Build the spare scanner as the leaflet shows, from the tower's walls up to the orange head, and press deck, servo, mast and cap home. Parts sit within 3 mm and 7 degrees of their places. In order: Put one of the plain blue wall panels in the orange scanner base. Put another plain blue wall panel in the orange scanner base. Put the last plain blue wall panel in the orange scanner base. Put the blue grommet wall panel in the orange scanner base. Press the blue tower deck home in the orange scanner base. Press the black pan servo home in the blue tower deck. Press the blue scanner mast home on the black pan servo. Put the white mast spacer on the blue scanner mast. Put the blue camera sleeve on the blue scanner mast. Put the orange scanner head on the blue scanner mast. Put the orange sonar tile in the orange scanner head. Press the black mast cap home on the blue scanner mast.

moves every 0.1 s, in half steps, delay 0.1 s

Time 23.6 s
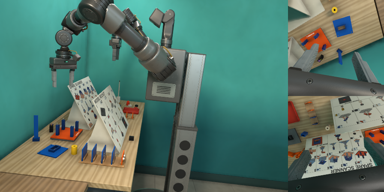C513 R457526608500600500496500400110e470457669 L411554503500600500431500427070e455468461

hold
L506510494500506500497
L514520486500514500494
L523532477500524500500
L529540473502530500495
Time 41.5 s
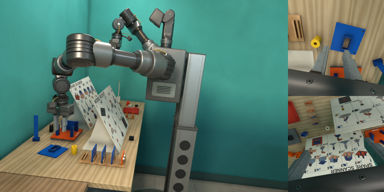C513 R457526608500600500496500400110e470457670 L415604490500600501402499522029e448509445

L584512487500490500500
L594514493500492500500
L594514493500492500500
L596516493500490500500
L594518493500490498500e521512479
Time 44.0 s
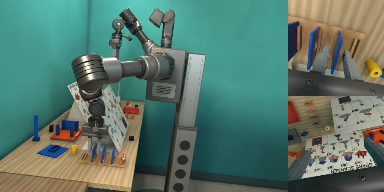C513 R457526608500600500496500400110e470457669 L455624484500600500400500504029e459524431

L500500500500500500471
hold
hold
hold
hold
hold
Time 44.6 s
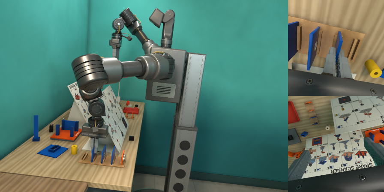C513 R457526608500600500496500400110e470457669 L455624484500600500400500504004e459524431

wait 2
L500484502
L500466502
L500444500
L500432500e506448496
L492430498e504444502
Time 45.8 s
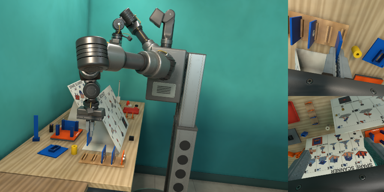C513 R458526608500600500496500400110e470457669 L447604485500600501400500504004e460509431

L424484507
L424484507e475482531
L424484507
L424486509
L424486513
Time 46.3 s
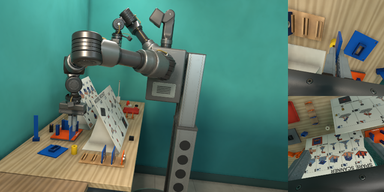C513 R458526608500600500496500400110e470457669 L427601487500600500400500504004e454506438

L431488516
L445492534
L460496553
L468498567
L473498573e462498565
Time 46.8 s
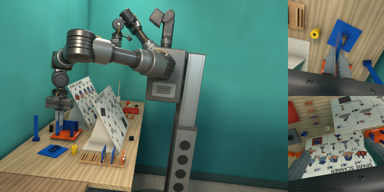C513 R457526607500600500496500400110e470457669 L411598494500600500400500504004e445505450

L473500575e464496569
L473500573
L475502573
L475502573500498500500
L475500573
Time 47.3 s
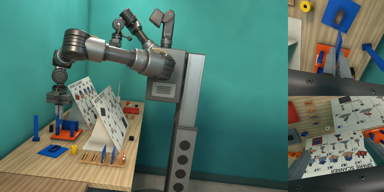C513 R457526608500600500496500400110e470457669 L404598513500600500400500504004e436505467

L475498575
L477500575
L477502577
L479506573e489504574
L482512565
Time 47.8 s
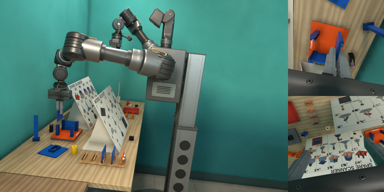C513 R457526608500600500496500400110e470457669 L397598533500600500400500503004e431507487

L488520544
L495524522
L498516506
hold
L500500500
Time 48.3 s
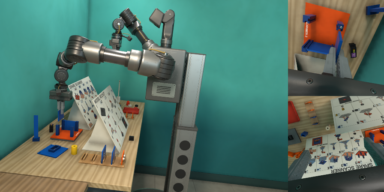C513 R457526608500600500496500400110e470457669 L395603543500600500400500503004e430510498

hold
hold
L500502500
L500506498
L500510498
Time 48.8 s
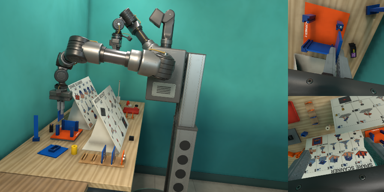C513 R457526608500600500496500400110e470457669 L395603543500600500400500503004e429510498

L500512500
L502510500
L502508500
hold
hold
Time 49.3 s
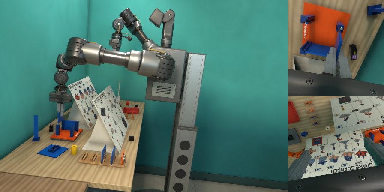C513 R457526608500600500496500400110e470457669 L395606543500600500400500503004e429512498

hold
L500500500
L498502500
L498506500
L500510500
L500510500
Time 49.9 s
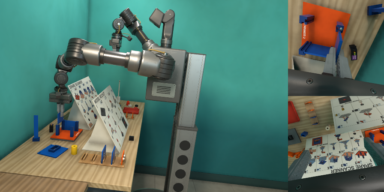C513 R457526608500600500496500400110e470457669 L394607543500600500400500503004e429513499

L500510498
L500512498
L500512500
L500512500
L500512502
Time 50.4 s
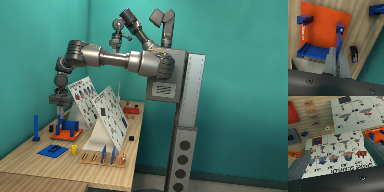C513 R457526608500600500496500400110e470457669 L395610543500600500400500503004e429515499

L498510502
L498510500
L498510500
L498512500
L498512500
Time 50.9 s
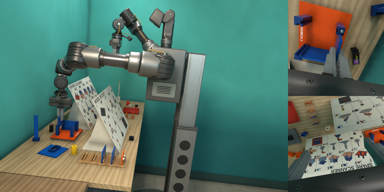C513 R458526608500600500496500400110e470457669 L395612543500600500400500503004e429517500

L498512498
L500510498
L500510498
L500512500
L500512500
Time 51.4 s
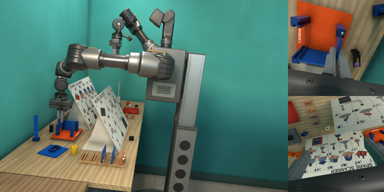C513 R457526608500600500496500400110e470457669 L395615543500600500400500503004e429519500

L500512500
L500512500
L500512500
L500510500
L500510500
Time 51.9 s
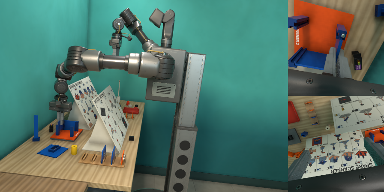C513 R457526608500600500496500400110e470457669 L395619543500600500400500503004e429521500

L500510500
L498512500
L498512500
L498510500
L498508500
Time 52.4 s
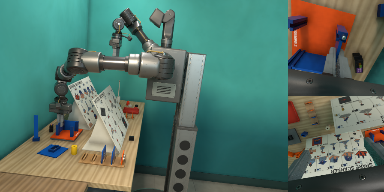C513 R458526608500600500496500400110e470457669 L395621543500600500400500503004e429523501

L498506500
L500500500
hold
hold
hold
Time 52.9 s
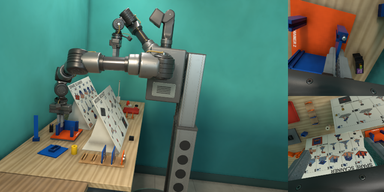C513 R457526608500600500496500400110e470457669 L395622543500600500400500503004e429524501

hold
hold
L498500500500500500518
hold
hold
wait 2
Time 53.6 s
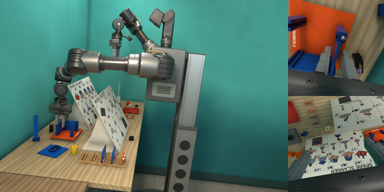C513 R457526608500600500496500400110e470457669 L394622543500600500400500503022e429524501

hold
R500498500 L502498500
R500488500e500488500 L502488500e500488500
R500472500e500472500 L500472498e500472500
R502456500e502458500 L500456498e500458500
R502446500e504452498 L502446500e500452498
R502448500e504452498 L502448500e500452498
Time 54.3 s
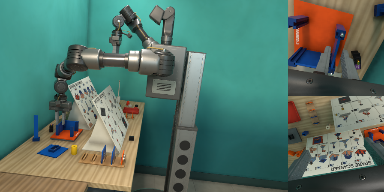C513 R457521608500600500496500400110e470452669 L394617543500600500400500503022e429519501

R500456500e500456500 L500456500e500456500
R500458500e498458500 L500460500e500458502
R500456500e500456500 L500456500e500456502
R500456500e500456500 L500456500e500456500
R500458500e500458500 L500458500e500458500
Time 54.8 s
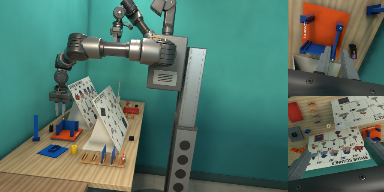C513 R457508608500600500496500400110e471440669 L394604543500600500400500503022e429506501

R500466498e496462500 L500466500e500464502
R500480500e494474500 L500480500e500476504
R500494500
hold
hold
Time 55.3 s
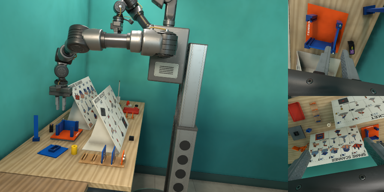C513 R458501608500600500496500400110e470432669 L394597543500600500400500503022e429499501

hold
hold
L505500482
L511502462500500500505
L516506437
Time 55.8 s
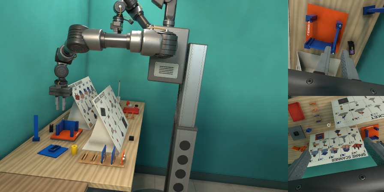C513 R458501608500600500496500400110e470432669 L395597542500600500400500503022e429499500

L521508421500502500508
L525510413
L527508413
L529508417
L531508419e521496423
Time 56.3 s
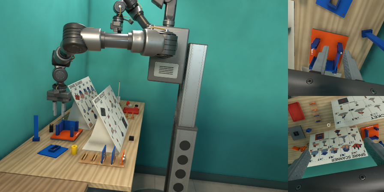C513 R457501607500600500496500400110e470432669 L400599522500600500400500504030e431499480

L535510419e524492427
L537508419
L539508419
L539510419
L541510425
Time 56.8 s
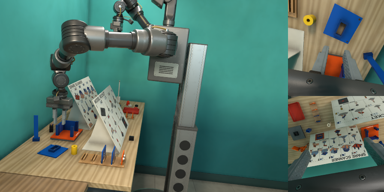C513 R457501608500600500496500400110e470432670 L409601501500600500400500504030e438497459

L546508434
L560508454
L575510473e532504455
L586512489e527504465
L588510495
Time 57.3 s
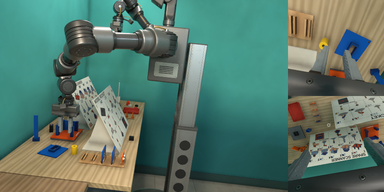C513 R457501607500600500496500400110e470432669 L423604486500600500400500504030e448498443

L588510497
L588510497
L586510497e533532469
L586510497e531532473
L590512497
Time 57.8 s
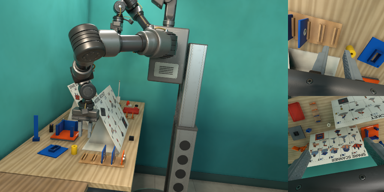C513 R457501608500600500496500400110e470432669 L446607485499600500400499504030e455503435

L588512497
L588512497
L586514495e533540479
L578522495e533546481
L562532496
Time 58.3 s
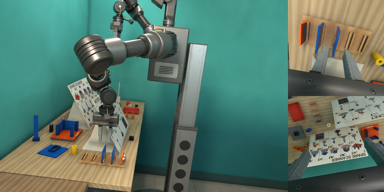C513 R457501608500600500496500400110e470432669 L469610484500600500400500504030e463511430

L536538499
L514538502
L502524502
hold
hold
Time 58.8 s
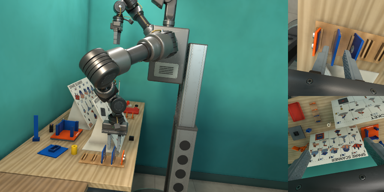C513 R457501608500600500496500400110e470432669 L478618483500600500400500504030e467520428

L500500500
hold
L500502500
L500506500
L500510500
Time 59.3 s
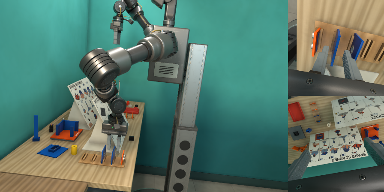C513 R457501608500600500496500400110e470432669 L477619483500600500400500504030e467520428

L500516500
L502518500
L502518502
L500516502
L500512500
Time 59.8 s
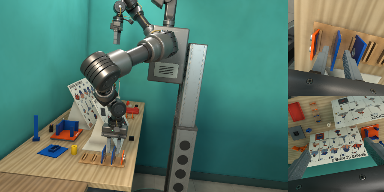C513 R457501608500600500496500400110e470432669 L478623483500600500400500504030e468522429

L500508500
hold
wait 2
L500500500500500500470
hold
hold
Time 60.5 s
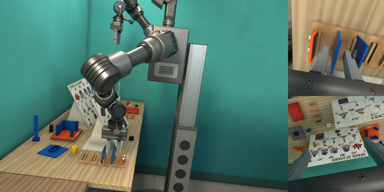C513 R457501608500600500496500400110e470432669 L478625484500600500400500504030e469524429

hold
hold
hold
hold
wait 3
L500482500
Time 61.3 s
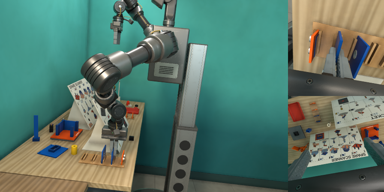C513 R457501608500600500496500400110e470432669 L478625484500600500400500504004e469524429

L502462498
L502440498
L500430500
L488430500e476448503
L474442501e474448505
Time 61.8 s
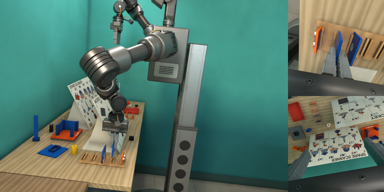C513 R457501607500600500496500400110e470432669 L478614483499600501400499504004e467517428

L448462502
L428478503
L418488501
L416490499
L416490503500502500500
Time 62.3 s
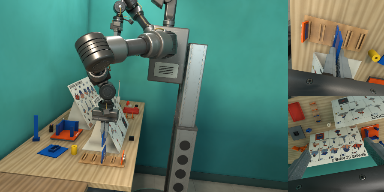C513 R457501608500600500496500400110e470432669 L464604484500600500400500504004e462507429

L418490507500504500500e475480519
L418492509500508502500e473482523
L418492507500510502500e475484523
L416494507500512500500
L416494507500512500500
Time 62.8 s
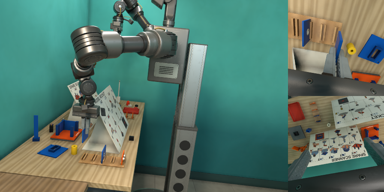C513 R457501608500600500496500400110e470432669 L442602485500600500400500509004e456502434

L420492507500510502500
L420490507500510502500
L422490509500510500500
L424492511500512500500
L443494518500520502500e467490541
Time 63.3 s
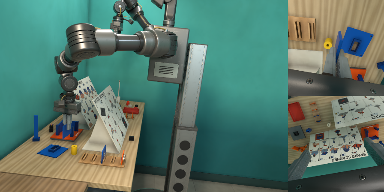C513 R457501608500600500496500400110e470432669 L421600487500600500402500519004e449500443

L463496527500528502500
L477498537500534502500
L485498541500538500500
L487500542500538500500
L487500542500538500500
